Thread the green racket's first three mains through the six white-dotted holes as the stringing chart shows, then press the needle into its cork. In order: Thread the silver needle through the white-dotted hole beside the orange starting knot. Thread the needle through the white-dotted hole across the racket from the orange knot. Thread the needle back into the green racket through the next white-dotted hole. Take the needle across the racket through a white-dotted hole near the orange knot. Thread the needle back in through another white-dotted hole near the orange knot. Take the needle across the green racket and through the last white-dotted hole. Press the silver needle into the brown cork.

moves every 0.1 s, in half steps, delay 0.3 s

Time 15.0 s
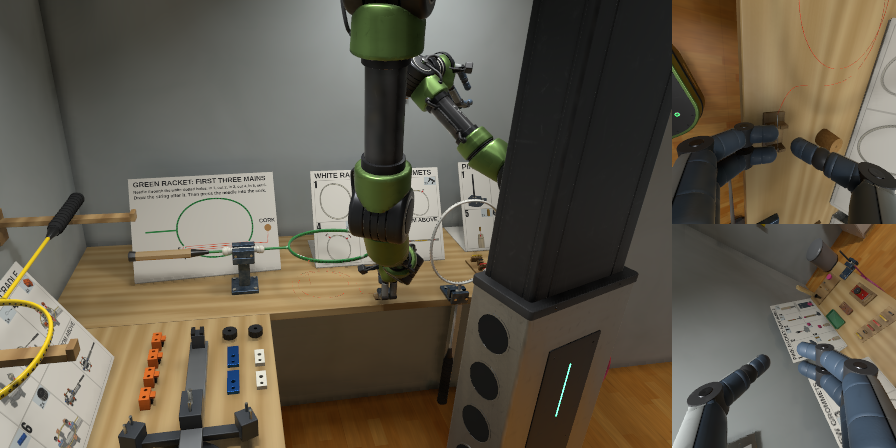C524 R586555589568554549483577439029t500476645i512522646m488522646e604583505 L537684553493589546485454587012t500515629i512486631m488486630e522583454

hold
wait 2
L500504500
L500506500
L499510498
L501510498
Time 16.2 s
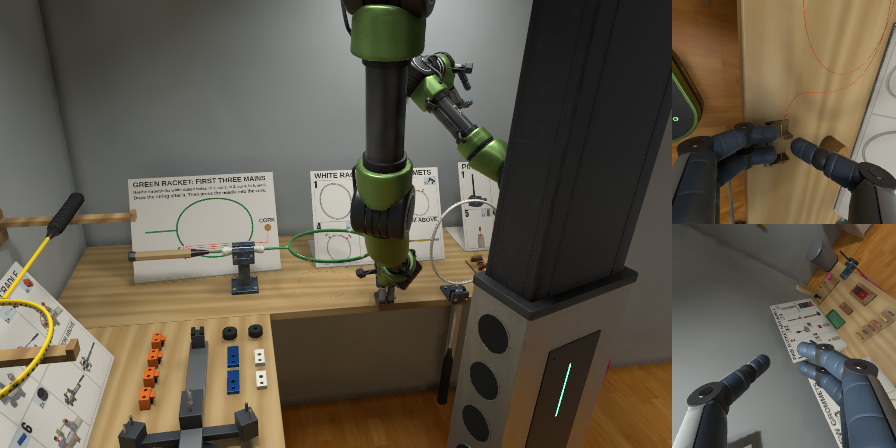C524 R586555589568554549483577439029t500476645i512522646m488522646e604583505 L535687553492588546485453587012t500515629i512486631m488486630e523583456

L498504501
L497502505
L500500506
L500498506
L500498506
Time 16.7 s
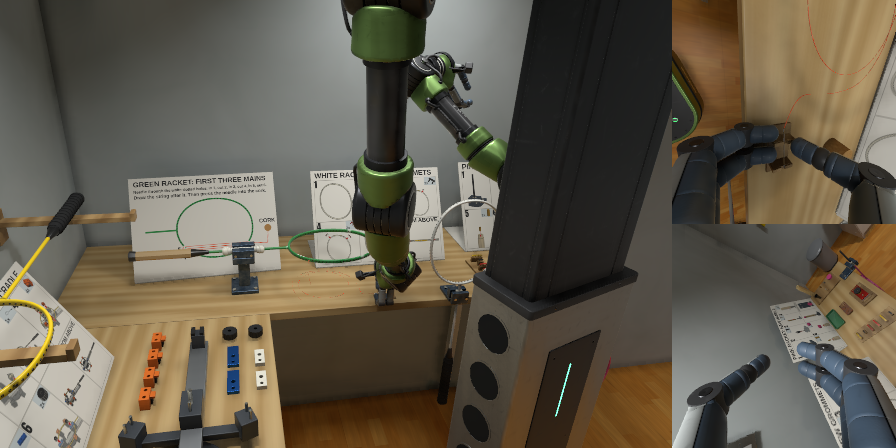C524 R586555589568554549483577439029t500476645i512522646m488522646e604583505 L535689553492588546485453587012t500515629i512486631m488486630e524582459

L499498504
L499498504
hold
L499498502
hold
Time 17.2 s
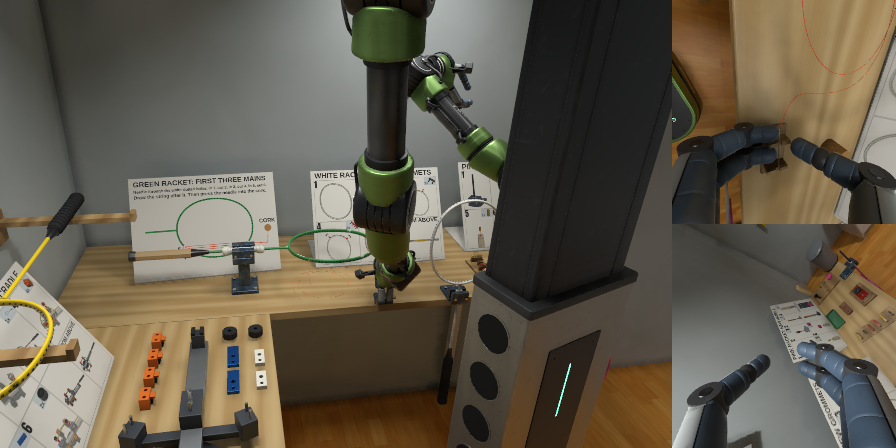C524 R586555589568554549483577439029t500476645i512522646m488522646e604583505 L535689555492588546485453587012t500515629i512486631m488486630e524582460

hold
hold
hold
hold
L502498499
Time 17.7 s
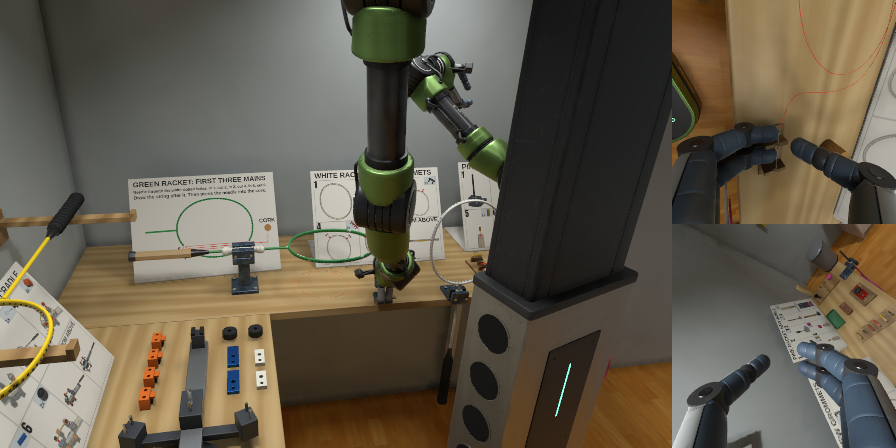C524 R586555589568554549483577439029t500476645i512522646m488522646e604583505 L535688555492588546485453587012t500515629i512486631m488486630e524582461

hold
L502496499
L500496500
L500494500
hold
L500494500
hold
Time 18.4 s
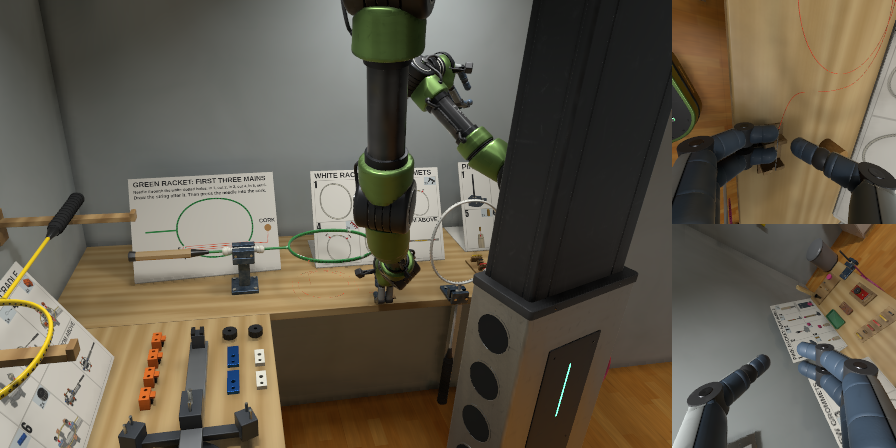C524 R586555589568554549483577439029t500476645i512522646m488522646e604583505 L535688556492588546485453587012t500515629i512486631m488486630e524582461

hold
hold
hold
hold
L500500500
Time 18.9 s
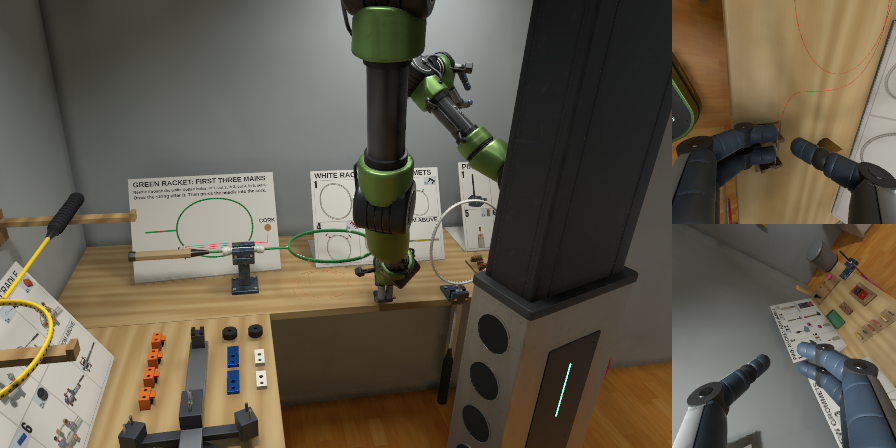C524 R586555589568554549483577439029t500476645i512522646m488522646e604583505 L535687556492588546485453587012t500515629i512486631m488486631e524582460

hold
L501498502
L501498504
hold
L501496502
L499496502
L499494502
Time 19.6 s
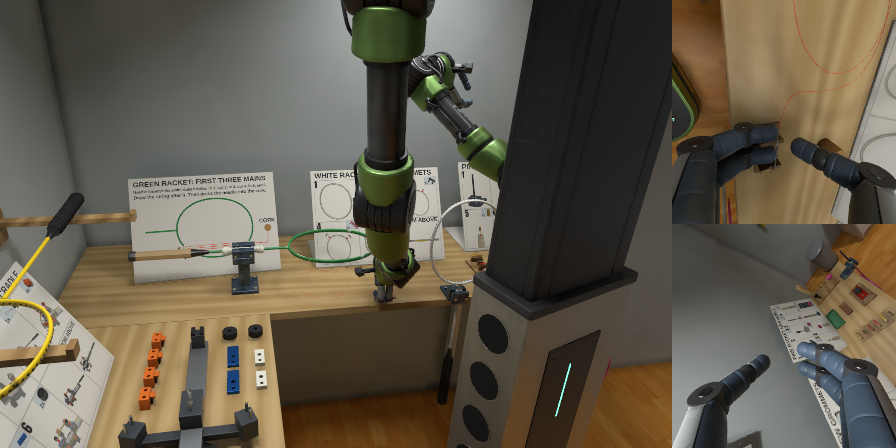C524 R586555589568554549483577439029t500476645i512522646m488522646e604583505 L535688556492588546485453587012t500515629i512486631m488486631e524582461

L499494502
hold
L500496500
L500496500
hold
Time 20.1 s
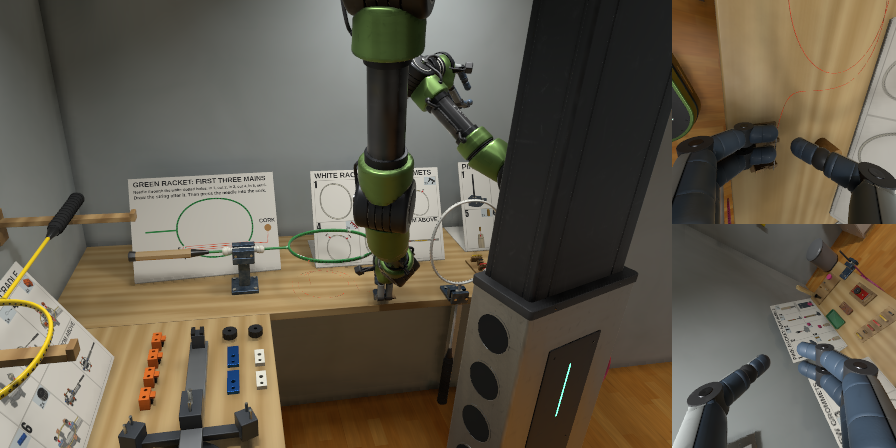C524 R586555589568554549483577439029t500476645i512522646m488522646e604583505 L535687557492588546485453587012t500515629i512486631m488486631e524582461

hold
hold
L501498498502500501500
L501496498506500500500
L499496498509500502500
L500496500509500502500
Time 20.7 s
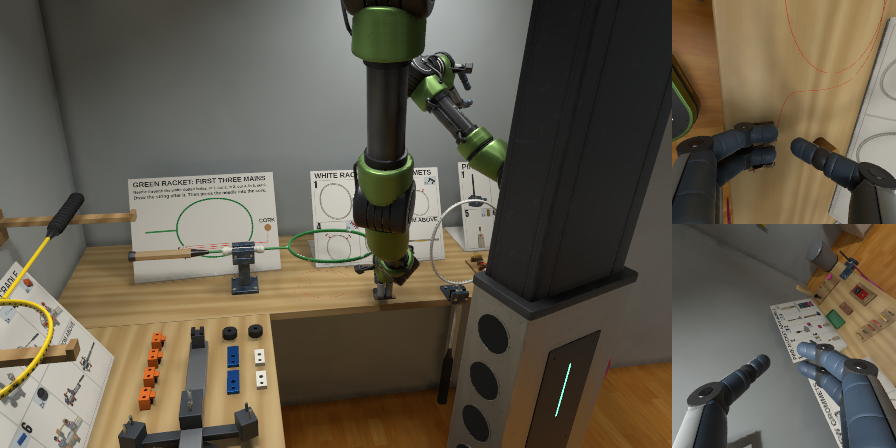C524 R586555589568554549483577439029t500476645i512522646m488522646e604583505 L535687558492588546485453587012t500515629i512486631m488486631e524582461

L500496500509500502500
L502494499
L501494498506500500500
L501494498
hold
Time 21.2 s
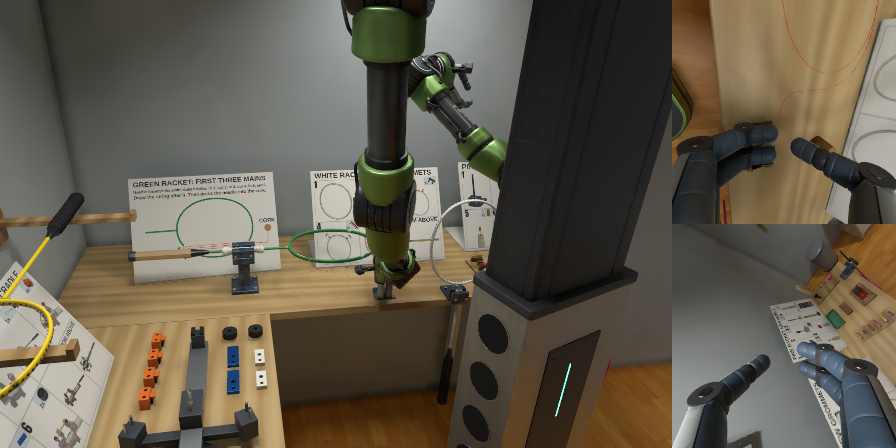C524 R586555589568554549483577439029t500476645i512522646m488522646e604583505 L534686558491586550486449585012t500515629i512486631m488486631e524582461

L501496498
hold
hold
hold
L501498496t500496500i500504500m500504500
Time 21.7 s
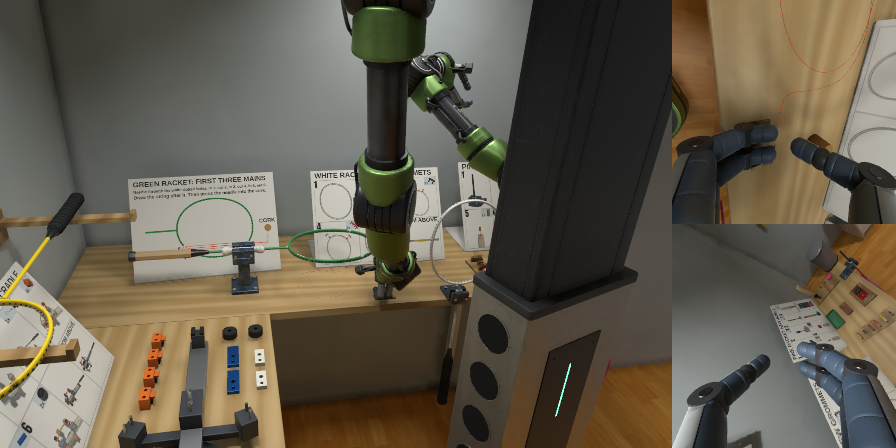C524 R586555589568554549483577439029t500476645i512522646m488522646e604583505 L535685558491585552486447584012t500515629i512486631m488486631e524582461

L500498494t500495500i500505500m500505500
L502498491t500495500i500505500m500505500
Lt500495500i500505500m500505500
L500498492t500495500i500505500m500505500
L500498494t500495500i500505500m500505500
L500498494t500498499i500502499m500502499
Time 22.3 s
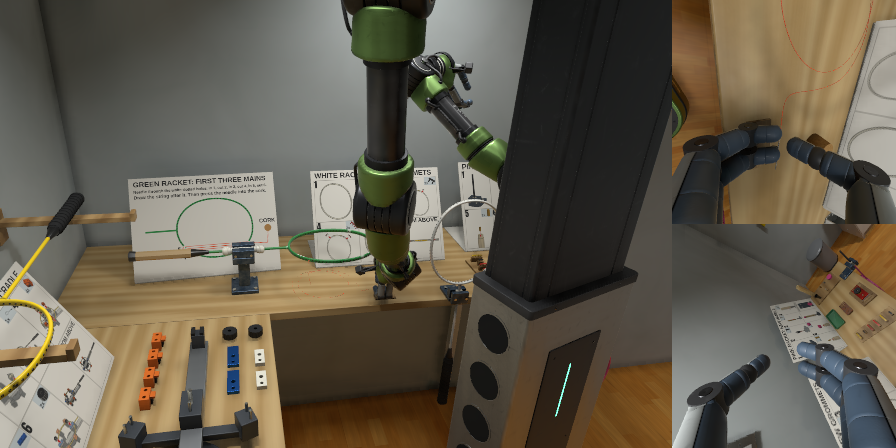C524 R586555589568554549483577439029t500476645i512522646m488522646e604583505 L535685557491585552486447584003t500511629i512490631m488490631e524582460

L500498494t500496497i500503498m500503498
L500498494t500496497i500504498m500503498
L500498492t500497499i500503499
L500500492
hold
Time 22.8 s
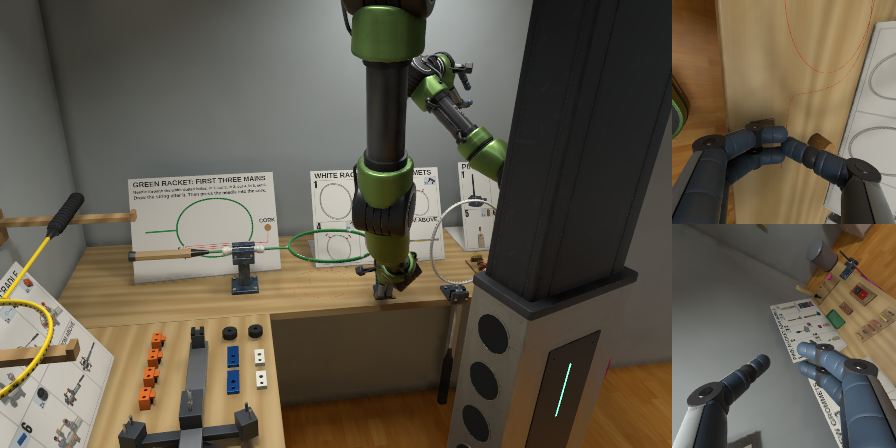C524 R586555589568554549483577439029t500476645i512522646m488522646e604583505 L535685556491585552486447584000t500505629i512495630m488495630e524583458

Lt500498499
hold
hold
hold
hold
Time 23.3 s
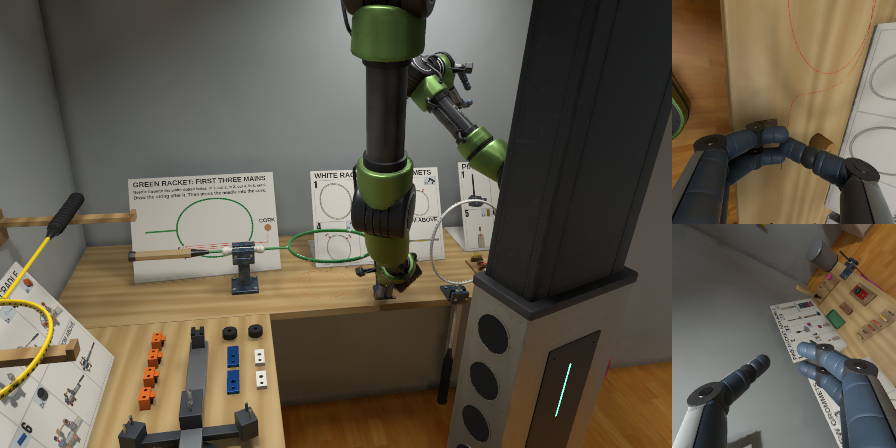C524 R586555589568554549483577439029t500476645i512522646m488522646e604583505 L535685555491585552486447584000t500504629i512496630m488495630e523583457

L501492498
L502486499
L502480499
L504478499
L505478495
L508480490
L512482484
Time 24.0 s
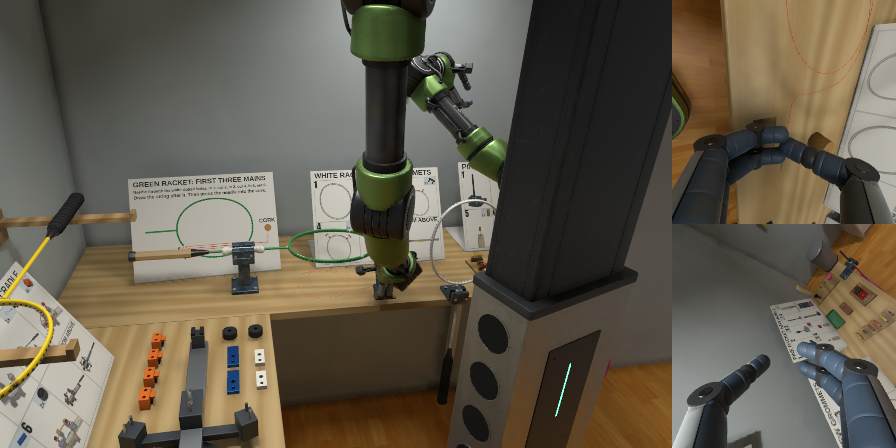C524 R586555589568554549483577439029t500476645i512522646m488522646e604583505 L535684555491585552486447584000t500504629i512496630m488495630e523583456

L518482481
L519478478496498499500
L517474477489496499500
L505466478476490496500
L494462479463484493500
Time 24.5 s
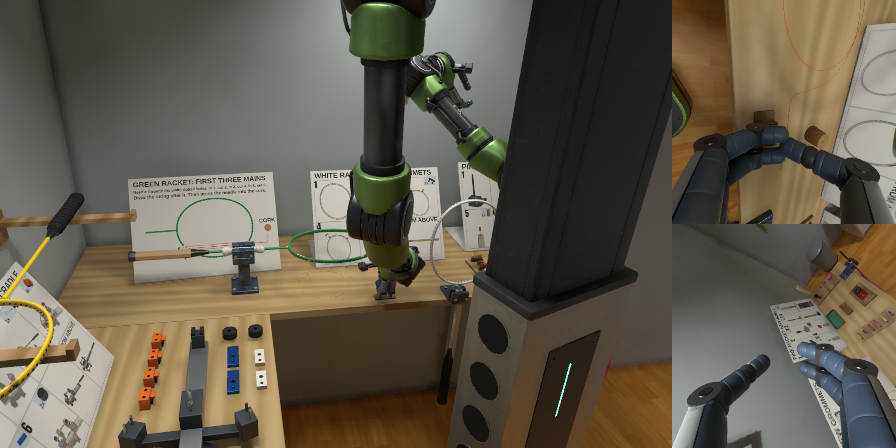C524 R586555589568554549483577439029t500476645i512522646m488522646e604583505 L537680554491585552486447584000t500504629i512496630m488495630e521584451

L485454483454480489500
L483452482447478487500
R500500494499500498500 L480448480442476484500
R494508470501494487500 L478444479437474479500
R488518439504488474500 L470440479433470474500
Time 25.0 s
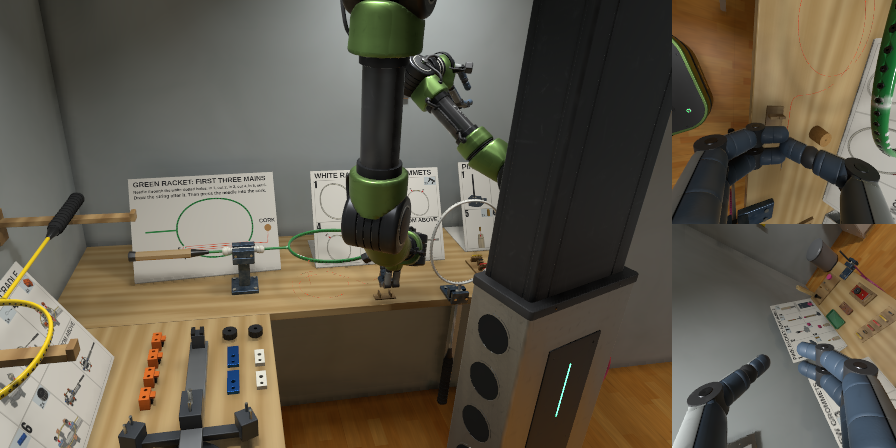C524 R586555589568554549483577439029t500476645i512522646m488522646e604583505 L537675550490591540479458588000t500504629i512496630m488495630e519584445

R484530399509476456500 L450436476432466470500
R485536370516468442500 L429438473436460469500
R489534362522460434500 L396448467450456474500
R491528370528456433500 L369462464466452480500
R485526386530450434500 L348474463478448487500
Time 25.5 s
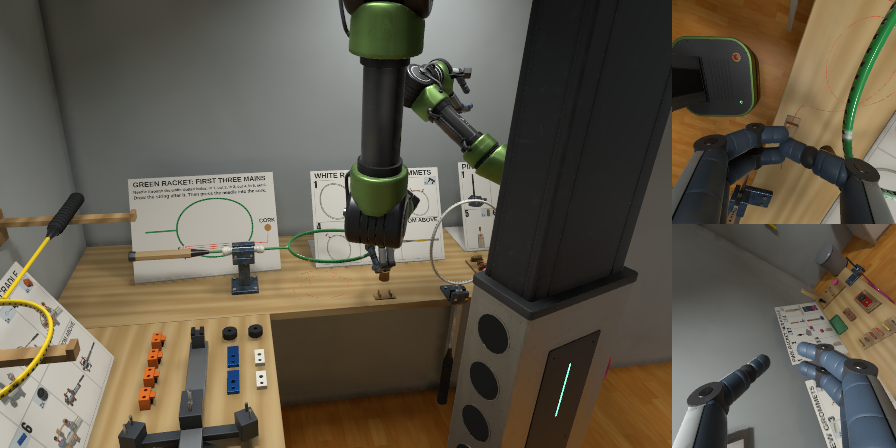C524 R585557582571546554495579439029t500476645i512522646m488522646e610584499 L531663545501600497457503590000t500504629i512496630m488495630e520584451

R474530401531446436500 L336486464485448491500
R459548414528442439500 L334496473490450492500
R447570425526440440500 L334504483493452496500
R439600433519440439500 L351514499495460497500
R435624442515440440500 L371520513498468501500
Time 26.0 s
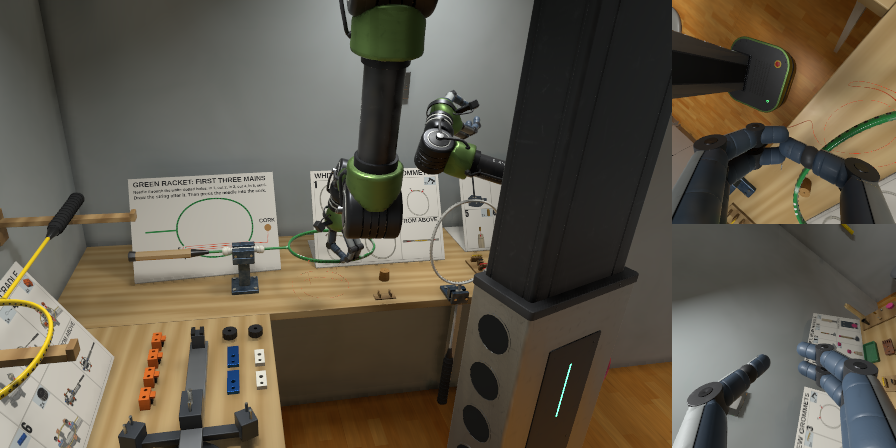C524 R582562560564509576541580457029t500476645i512522646m488522646e640581491 L511656539519596477436529571000t500504629i512496630m488495630e517583455

R433644447508444442500 L405528523498478501500
R434656453500448446500 L437532527501486502500
R434660459495454450500 L467528523
R433658464490458453500 L488520516
R431656466485464458500 L498510509
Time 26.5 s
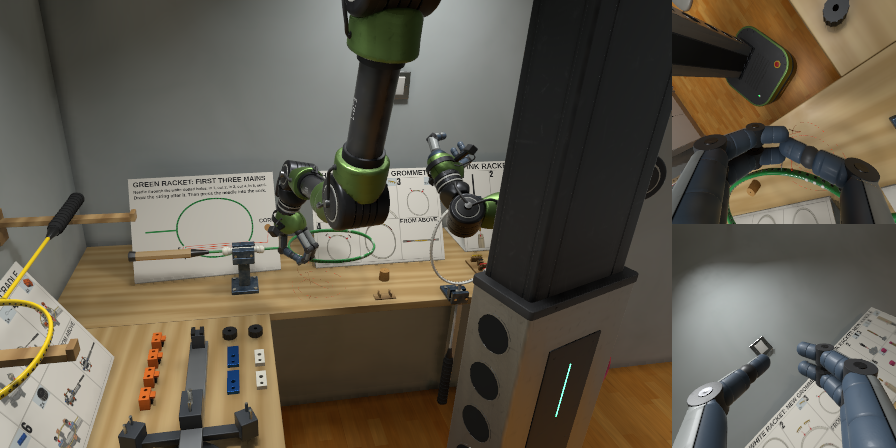C524 R569580546522476595583556496029t500476645i512522646m488522646e653576499 L481658539529594480420535549000t500504629i512496630m488495630e510581464

R428654469480470462500
R421648473476476465500
R413640481473482466500
R405638485469486469500
R400640489464490472500
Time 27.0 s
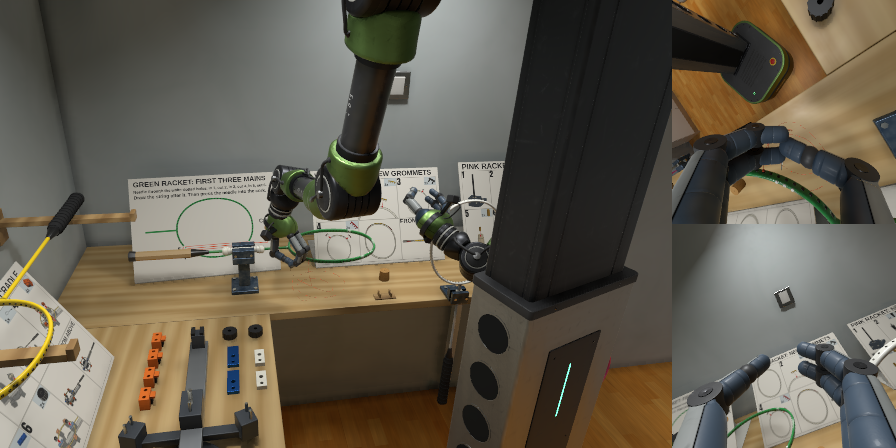C524 R554611539487479597594529518029t500476645i512522646m488522646e647578503 L477662542529594481418534546000t500504629i512496630m488495630e507580469

R394638482460492473500
R386634476459496476500
R381628473455498477500
R382618475453500477500
R393598478453500479500
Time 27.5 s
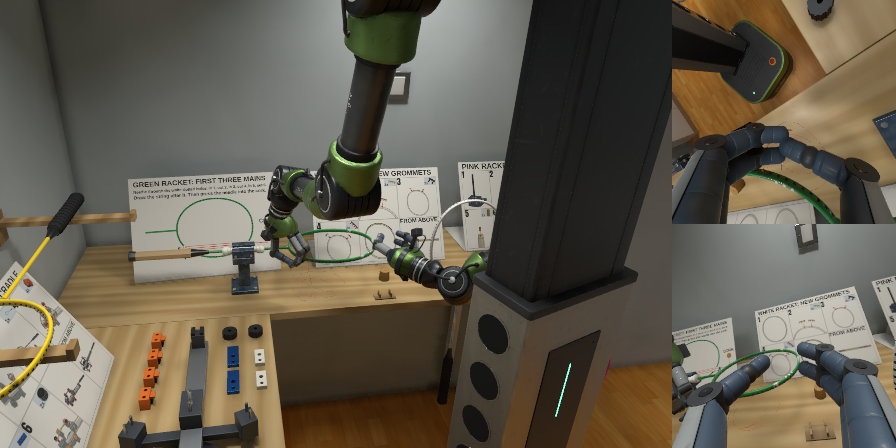C524 R536639536476502597596513523029t500476645i512522646m488522646e629583499 L477662542529594481418534546000t500504629i512496630m488495630e507580469

R408576480460500481500
R438548485472500489500
hold
hold
hold
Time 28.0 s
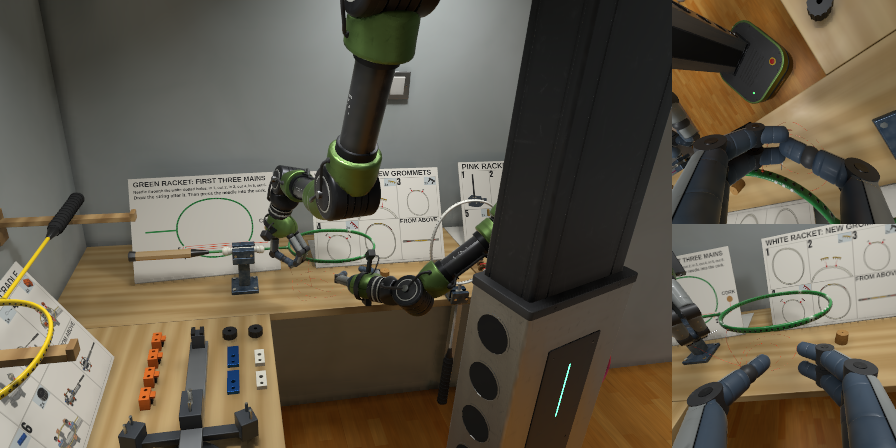C524 R514662532478533592598505521029t500476645i512522646m488522646e603583494 L477662542529594482418534546000t500504629i512496630m488495630e507580469

hold
hold
hold
hold
hold
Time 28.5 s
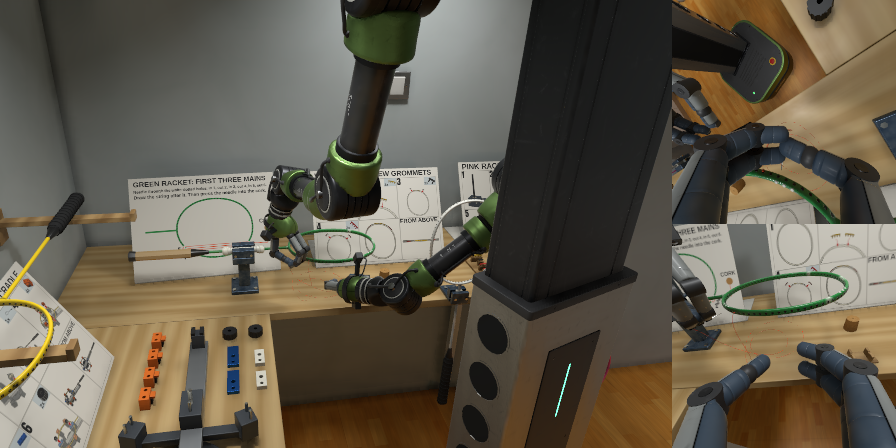C524 R510665531479540589598504521029t500476645i512522646m488522646e598582494 L477662542529594482418534546000t500504629i512496630m488495630e507580469

R501498502
hold
hold
R502500499
hold
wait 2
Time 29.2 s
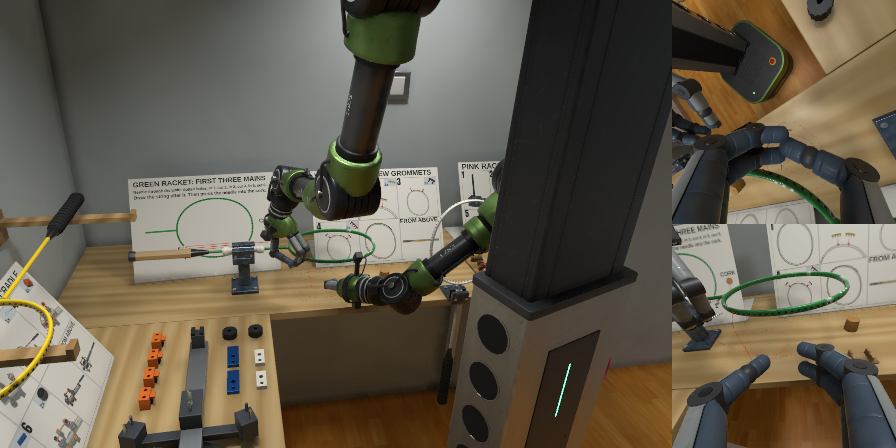C524 R509665531479540589598504521029t500476645i512522646m488522646e598582494 L477662542529594481418534546000t500504629i512496630m488495630e507580469

L505498497500498500500
L507498496500496500500
L510498497
L508498500
hold
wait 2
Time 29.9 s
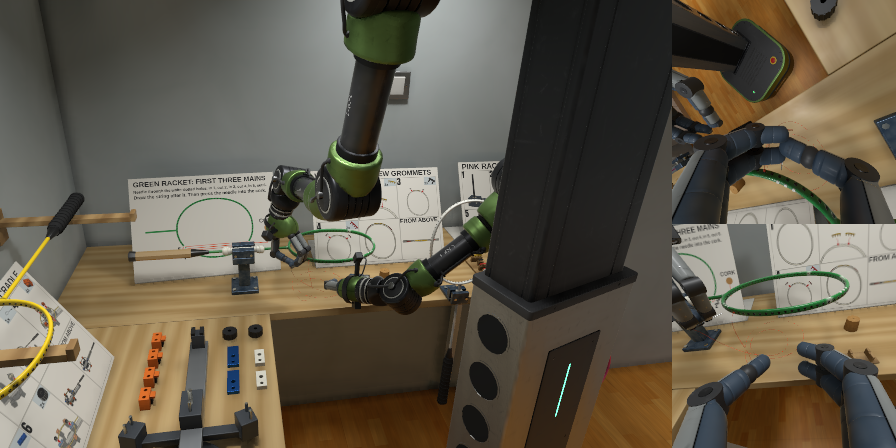C524 R509665531479540589598504521029t500476645i512522646m488522646e598582494 L478662542529594482418534545000t500504629i512496630m488495630e508580468

hold
hold
hold
L504498499
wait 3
L504500501500498500500
L505500503
L505500505
hold
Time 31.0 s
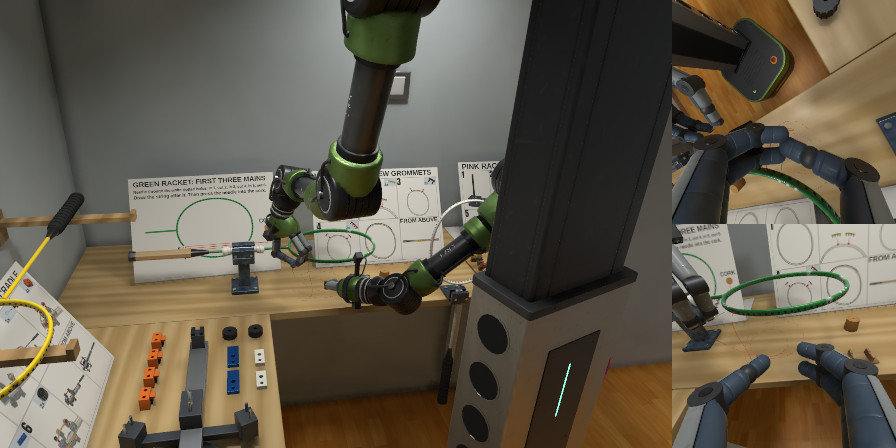C524 R509665531479540589598504521029t500476645i512522646m488522646e598582494 L478662542529594482418534545000t500504629i512496630m488495630e508580468

hold
L505498503
hold
L505498503
hold
